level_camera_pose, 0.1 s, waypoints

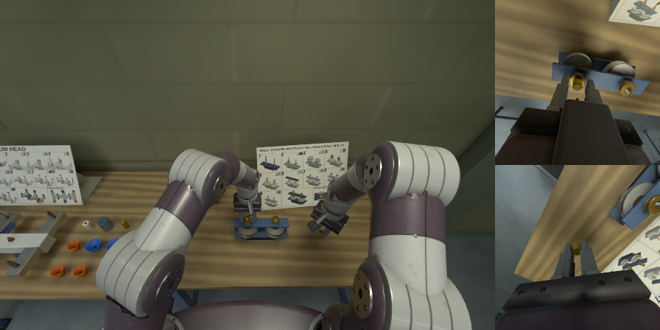R 255 660 350, 0 100 0, -73 0 68, 17. L 0 691 428, 0 100 1, 100 0 1, 34. Base. Camera 835, 0 70 72, 100 0 0
R564665338500600500427500568017 L500673357500600501600500501034 B500500500

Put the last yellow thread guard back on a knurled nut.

R553664343500600500415500552000 L499667357501600501600499500034 B500501499
